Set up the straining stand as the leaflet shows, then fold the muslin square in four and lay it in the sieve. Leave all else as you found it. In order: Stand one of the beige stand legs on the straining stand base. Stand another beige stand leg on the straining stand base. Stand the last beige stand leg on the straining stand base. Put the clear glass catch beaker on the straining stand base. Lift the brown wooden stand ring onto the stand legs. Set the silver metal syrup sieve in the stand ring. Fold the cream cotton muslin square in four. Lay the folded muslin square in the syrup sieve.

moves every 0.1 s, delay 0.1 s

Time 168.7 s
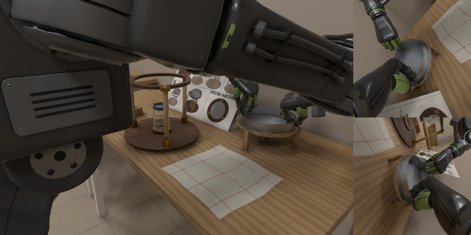C522 R593575419534587537427500568000t515539625i524553626m507553625r490540566l479540559e554518326 L561575449510597520427493568000t515462625i524447626m506447626r490460566l479461559e467517449

Rt501513495i497491496m499492497r500500497l500500497 Li498509496r500500497
Rt502517493i497490495m499491496l501500497 Lt502485494i497510496m499508497r500500497l501500498
Ri498491496r500500497 Lr500500497l500500498
Rt502516494r500500497l501501498 Lr500500497l500500498
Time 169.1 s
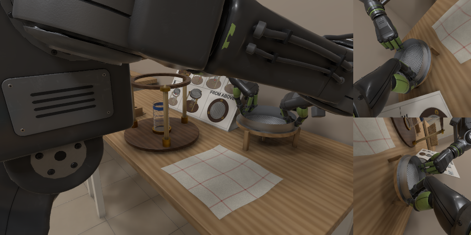C522 R593575419534587537427500568000t515540624i523552626m506552625r490540563l479540557e554518326 L561575449510597520427493568000t515460624i524448626m506448625r490460562l479461556e467517449

R498496498l500500498 L498497500r500500497l500500498
R498495498r500500497l500500498 L498496500
R499494499 L499495500r500499498l500499498
R499493499r500501497l500501498 L499494500
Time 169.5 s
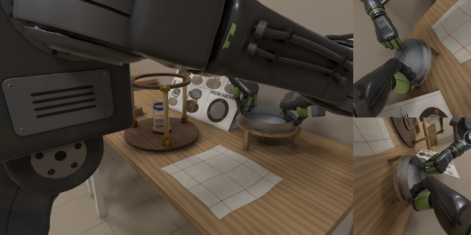C522 R593574419534587537427500568000t515540624i524552626m506552625r490540560l479540554e555518326 L561575449510597520427493568000t515460624i524448626m506448625r490460559l479461553e466516449

R499492498 L498492500
R499490498 L498490499500500500500r499499499l500499499
R499488498r500501499l500501498 L498489499
R499487498 L499487499
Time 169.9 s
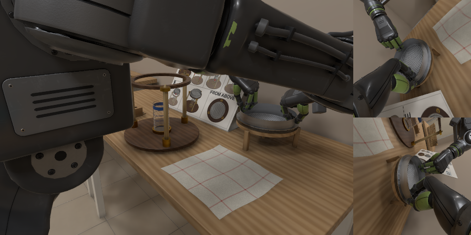C522 R593572419534587537427500568000t515540624i524552626m506552625r490541557l479541552e555516325 L561572449510597520427493568000t515460624i524448626m506448625r490459557l479459552e466515449

R500484498 L499485499r500499499l500499499
R500482499t501515494i497490496r499501499e502489501 L498483499
R499480498 L498481500
R498479498 L498479500
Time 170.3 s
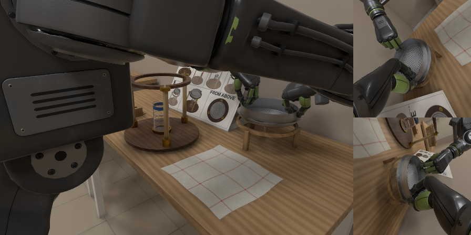C522 R593566419534587537427500568000t515540624i524552626m506552625r490542556l478542551e557513324 L561567448510597520427493568000t515460624i524448626m506448625r490458556l478458551e466513450

R498478498 L498478500
R499478498 L498478500
R499479498 L498479500
R498481498 L498481501e503488500
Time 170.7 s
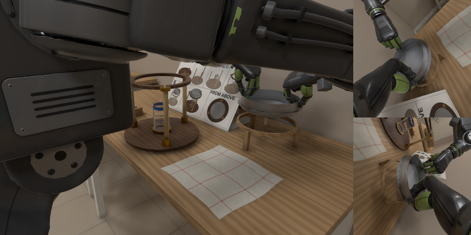C522 R593558418534586537427500568000t515540624i524552626m506552625r490542556l478542551e558509322 L561558449510597520427493568000t515460624i524448626m506448625r490458556l478458551e466509452

R499483499 L498484500
R500486499 L498485500
R499490499 L498490499
R499491499 L499491500
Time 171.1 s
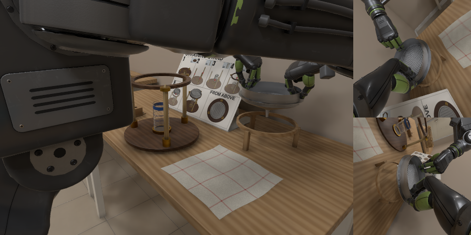C522 R593552419534586537427500568000t515540624i524552626m506552625r490542556l478542551e559506322 L561552449510597520427493568000t515460624i524448626m506448625r490458556l478458551e466505452

R499494498
hold
hold
hold
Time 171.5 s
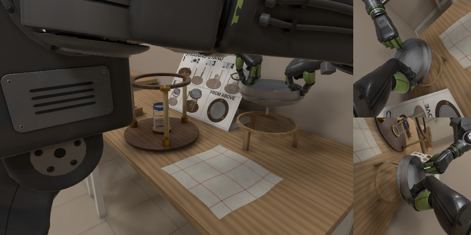C522 R593549419534587537427500568000t515540624i524552626m506552625r490542556l478542551e559505321 L561550449510597520427493568000t515460624i524448626m506448625r490458556l478458551e466504452

hold
R498494499 L497494499
R496489499 L496489499
R495483499m499491495r500501500 L494482499
R494479499500499500500 L493479499
R492474500 L492475500500499500500
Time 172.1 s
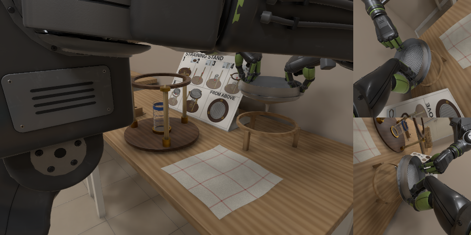C522 R592546419534587537427500568000t515540624i524552626m506552625r490542556l478542551e559503321 L560546449510597520427493568000t515460624i524448626m506448625r490458556l478458551e465503453

R491472500 L491474500
R490473500e501485500 L489473501
R489473501 L487474501e493487505
R486475502500499500500 L484476501
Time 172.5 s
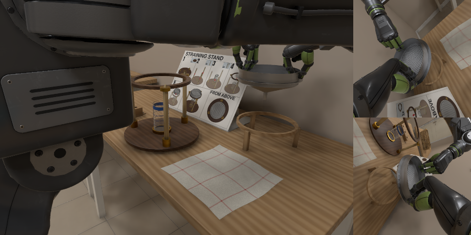C522 R588535419534587537426500567000t515540624i524552626m505552625r490543556l478542551e560498320 L557536449510597520426493567000t515460624i524448626m506448625r490458556l478458551e462498455

R483476503 L481477502500499500500
R481480503500499500500 L479480503500498500500t501486494m499508495r500499499
R479483503500498500500 L476482503
R477486503500498500500 L474485502500498501500
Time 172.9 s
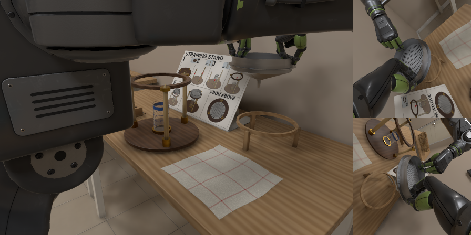C522 R583527421533587537425500567000t515540624i524552626m505552625r490543556l478542551e561493319 L551527450510597520426494567000t515460624i524448626m506448625r490458556l478458551e456494459

R476487503500498500500 L473487502500498501500
R476488503500498500500e499491502 L473489502500498500500
R475489503 L472489503500498500500
R476490503500499500500 L472490503500498500500
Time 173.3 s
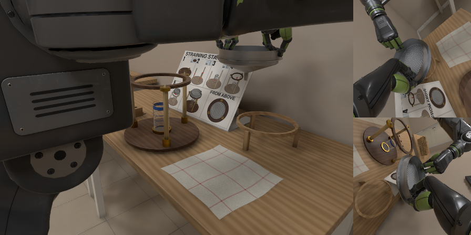C522 R572520423532587539423500564000t515540624i524552626m505552625r490543556l478542551e560490319 L539521452509597521424493564000t515460623i524448626m505448625r490457555l478458550e446492463

R476491504500498500500 L472492503500498501500
R476490504500498500500 L473491504
R475490504500498500500 L473491504500498501500
R475491504 L472491504
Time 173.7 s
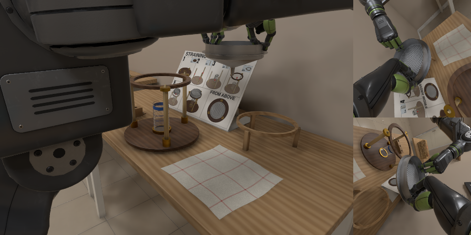C522 R561517426531587539422500562000t515540624i524552626m505552625r490543556l478542551e560487321 L527517454508597521422493562000t515460623i524448626m505448625r490457555l478458550e435492465

R475492504500499500500 L472492503500498500500
R475493504500498500500 L471493502
R474494504e496493508 L471495502500498501500
R474495504500498500500t501514495i497489496m500490495 L471496503
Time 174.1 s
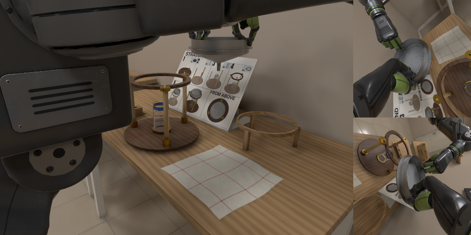C522 R550514429530587540420500560000t515540624i524552626m505552625r490543556l478542551e559484323 L515514455508597521421494560000t515460623i524448626m505448625r490457555l478458550e424491467

R474497504500498500500 L471495503500498500500e473499499
R474497504501498500500 L471496503
R475497504501498500500 L472498502500498501500
R475499503500498500500 L471500502500498501500
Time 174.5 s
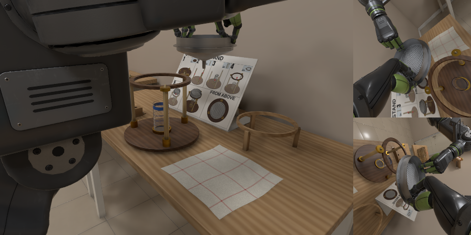C522 R539512431529586541418500558000t515540624i525551626m507551625r490543556l478542551e557481326 L503513457508597521419494558000t515460623i524448626m505448625r490457555l478458550e413491466

R473498503 L471499502
R473499503500499500500 L471499502500498500500
R473499503500498500500 L471499502
R474499502500498500500 L471499503500498501500
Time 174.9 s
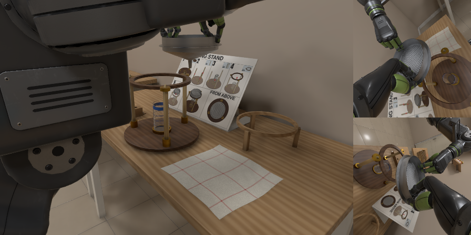C522 R527512434528586542417500556000t515540624i525551626m507551625r490543556l478542551e555480330 L491513458507597521417494556000t515460623i524448626m505448625r490457555l478458550e401492464

R473499502500498500500e492494511 L471498503500498501500
R475500503500498500500 L471499502500498501500
R475502503500498500500 L471500501500498500500
R476505503500498500500 L472503501500498500500
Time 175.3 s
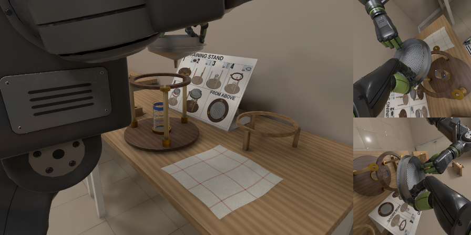C522 R516512436527587542415500553000t515540624i525551626m507551625r490543556l478542551e552478335 L479513460506598521416493553000t515460623i524448626m505448625r490457555l478458550e389492460

R478510502500498500500 L475508502
R483516502 L480515501500499501500
R488521501 L485521501
R494525499e499508505 L492525500
